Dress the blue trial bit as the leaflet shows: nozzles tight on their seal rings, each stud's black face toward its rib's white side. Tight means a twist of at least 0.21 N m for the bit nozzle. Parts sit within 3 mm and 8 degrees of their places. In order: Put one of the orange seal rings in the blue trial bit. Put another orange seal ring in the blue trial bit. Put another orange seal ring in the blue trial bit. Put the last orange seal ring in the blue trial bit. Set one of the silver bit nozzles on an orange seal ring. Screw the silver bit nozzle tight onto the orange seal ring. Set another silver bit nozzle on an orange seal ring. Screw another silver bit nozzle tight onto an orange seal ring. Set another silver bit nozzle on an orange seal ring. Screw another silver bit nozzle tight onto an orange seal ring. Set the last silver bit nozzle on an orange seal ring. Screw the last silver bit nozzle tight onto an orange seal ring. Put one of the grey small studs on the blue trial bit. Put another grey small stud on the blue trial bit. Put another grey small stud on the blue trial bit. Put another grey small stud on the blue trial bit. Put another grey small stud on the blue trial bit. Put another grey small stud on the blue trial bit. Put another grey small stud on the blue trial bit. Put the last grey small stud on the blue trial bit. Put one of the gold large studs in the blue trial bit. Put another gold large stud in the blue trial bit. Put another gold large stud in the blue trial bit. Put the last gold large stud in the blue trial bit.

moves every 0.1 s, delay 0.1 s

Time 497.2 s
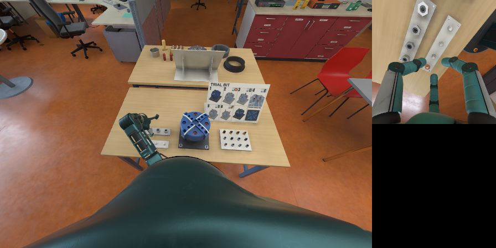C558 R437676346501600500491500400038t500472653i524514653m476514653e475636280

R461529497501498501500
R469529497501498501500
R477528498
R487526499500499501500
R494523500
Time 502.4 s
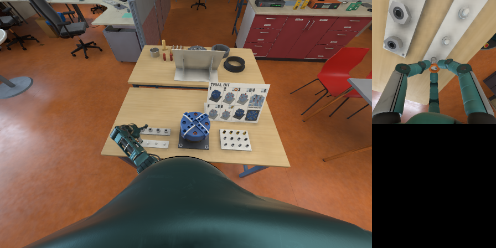C558 R421693344499600500487500401020t500483652i515509653m483510652e468633281

R534461508500514499500
R539466507499514500500
R543470507499514500500
R544471508499514499500
R544470509500515499500
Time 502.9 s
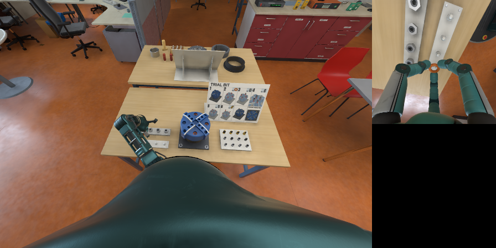C558 R439677347499600500466500406019t500483652i515509653m483510652e473635281

R544470509500516499500
R545470510500517499500
R545472512499517499500
R546475512499518499500
R548479511500519500500
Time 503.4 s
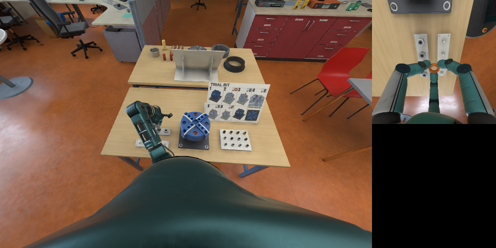C558 R464661353500600500438500422019t500483652i515509653m483510652e481634288

R548486510500519500500
R546492511500519499500
R544496511499519499500
R541499509500519499500
R536500507500517499500
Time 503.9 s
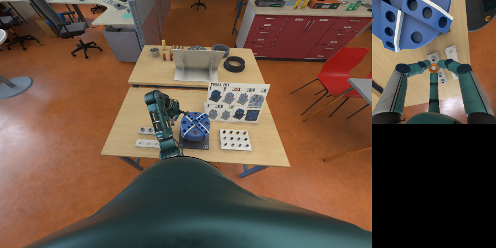C558 R485656358499600500417499444019t500483652i515509653m483510652e487633293

R529500506500515499500
R522501505500511500500
R517502503500509500500
R512505501
R508507500i492497497m507497497
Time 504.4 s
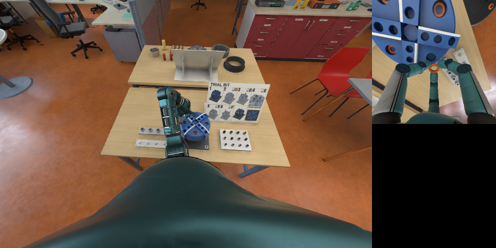C558 R498657360499600500407499464019t500483652i515509653m483510652e492631297

R505507500i492497497m508497497
R503504501i492497497m508497497
R501502501i492497497m508497497
Ri492497497m508497497
Ri492497497m508497497
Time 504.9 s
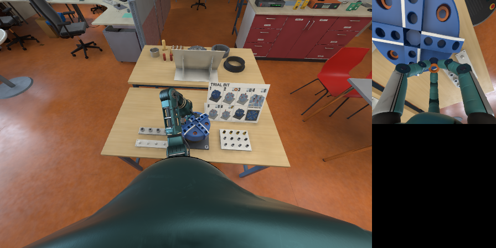C558 R500659361500600500407500464019t500483652i515509653m483510652e493632296

Ri492497496m508497497
Ri492497496m508497497
Ri492497496m508497497
Rt500505498i492498497m508497497
Ri492498497
Ri492498497
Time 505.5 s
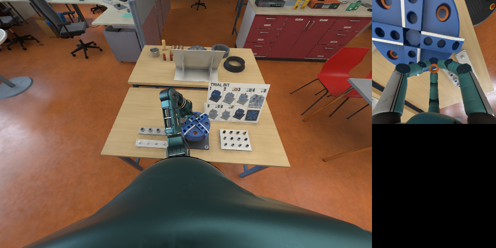C558 R500659360500600500407500464019t500483652i515509653m483510653e493632296

Ri492498497
R501502500i492498497
R502505499i492498497
R502507499i492498496m508497496
R502507500i492498496m508497496
R501505500i492498497
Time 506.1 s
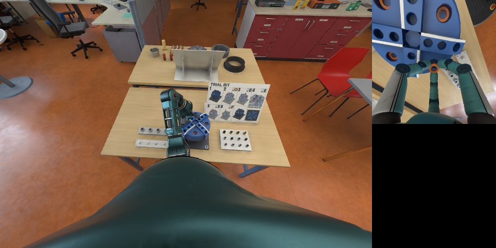C558 R500661360500600500407500464019t500483652i515509652m483510652e494633295

R500503500i492498497m507497497
R500502500i492498497m507497497
Ri492497497m508497497
Ri492498497m508497497
Ri492498497m508497497
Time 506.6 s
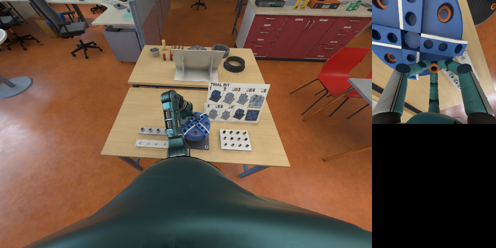C558 R501663360500600500407500464019t500483652i515509653m483510652e494633295

Ri492498497m508497497
Ri492498497m508497497
Rt500504498i492498497m508497497
Ri492498497m508497497
Ri492498497m508497497
Ri492498497m508497497
R499499500i492498496m508497496
R498499501i492498496m508497496
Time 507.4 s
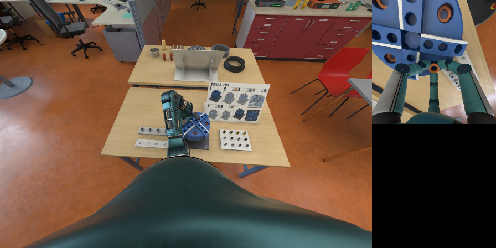C558 R501663360500600500407500464020t500483652i515509653m483510652e494633295

Ri492498497m508497497
Ri492498497m507497497
Ri492498497m507497497
Ri492498497m508497497
Ri492498497m508497497
Ri492498497m508497497
Ri492498497m508497497
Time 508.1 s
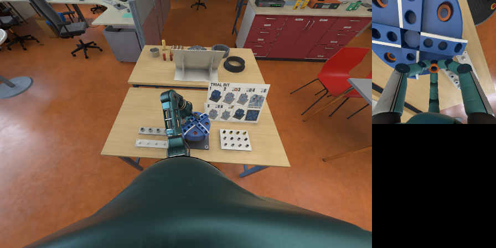C558 R500663361500600500407500464020t500483652i515509652m483510652e494633295

Ri492498497m508497497
Ri492498497m508497497
Ri493498497m507497497
Rt500502499i497499499m503499499
Rt500499500i501500500m499500500
Rt500499500
Rt500498500i501501500m499501500
Rt500498500i502501500m498501500
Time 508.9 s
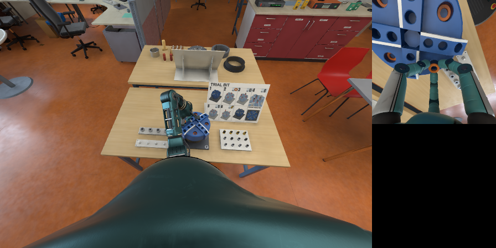C558 R500663361500600500407500464023t500481652i517510653m482510653e494633295

Rt500497500i503502500m497502500
Rt500497500m498501500
hold
hold
hold
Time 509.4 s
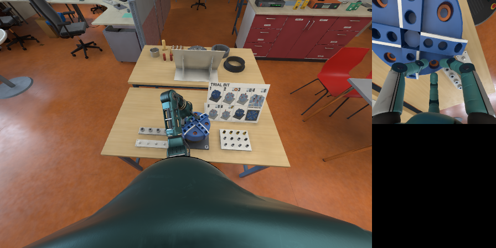C558 R500663361500600500407500464029t500477653i520511653m480512653e494633295

hold
R499493499t500496500i503502500m497502500
R497486499t500493500i507504500m494503500
R488486501
R477492502i504502500
R463496504
R454499504t500499500
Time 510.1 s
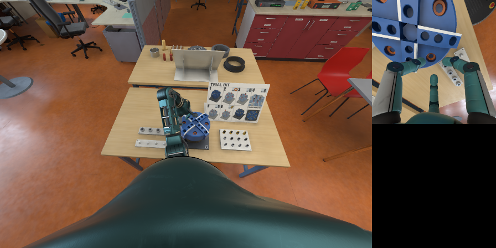C558 R494658361500600500407500464043t500470653i526515653m474515653e489630298

R452502506500502500500
R456507505500505500500
R463518505500510500500
R470530505500514501500
R478540504500516501500
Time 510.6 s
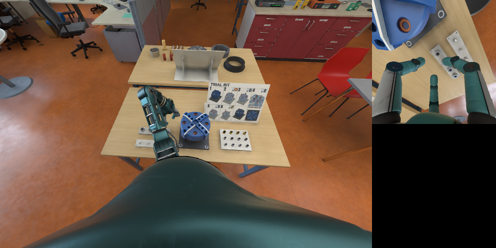C558 R474661363501600500404500470044t500470653i526515653m474515653e480626301

R484543503501517500500
R491541502501517500500
R496537501500517501500
R499532501500516501500
R500528501500514500500
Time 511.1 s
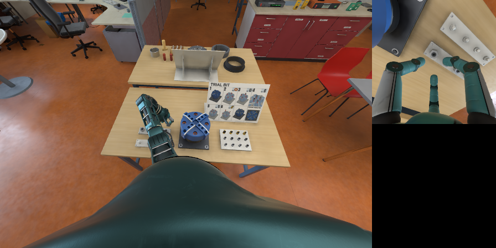C558 R466683365500600500400500502044t500470653i526515653m474515653e476619306

R500523501501510500500
R500518501501508500500
R500513502500506500500
R500509502500505500500
R501506501
